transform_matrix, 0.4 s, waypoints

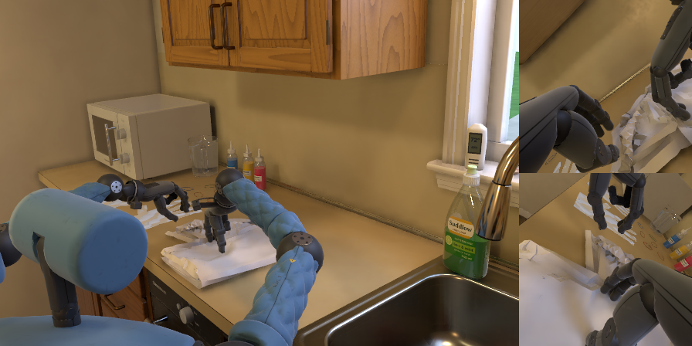R 749 -84 935, 0 -1 -100, 87 49 0, 57, tips 17 10 124, 27 84 124, 6 84 124, -13 40 67. L 831 43 987, 36 -32 -88, -67 57 -48, 21, tips 17 -28 124, 25 -65 125, 6 -66 124, -13 -40 67. Camera -446 -391 1499, 94 14 -29, 14 -99 -5
right matrix: -0.491 0.871 0.001 0.749 0.871 0.491 -0.005 -0.084 -0.005 -0.002 -1.000 0.935; gripper: 0.057; thumb: 0.017 0.010 0.124; index: 0.027 0.084 0.124; middle: 0.006 0.084 0.124; ring: -0.013 0.040 0.067
left matrix: -0.652 -0.665 0.364 0.831 -0.758 0.570 -0.316 0.043 0.003 -0.482 -0.876 0.987; gripper: 0.021; thumb: 0.017 -0.028 0.124; index: 0.025 -0.065 0.125; middle: 0.006 -0.066 0.124; ring: -0.013 -0.040 0.067

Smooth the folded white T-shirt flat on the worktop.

right matrix: -0.490 0.872 -0.001 0.749 0.872 0.490 -0.006 -0.084 -0.004 -0.004 -1.000 0.933; index: 0.027 0.083 0.125; middle: 0.006 0.084 0.125
left matrix: -0.634 -0.672 0.382 0.869 -0.773 0.552 -0.313 0.035 0.000 -0.494 -0.870 0.986; index: 0.025 -0.065 0.124
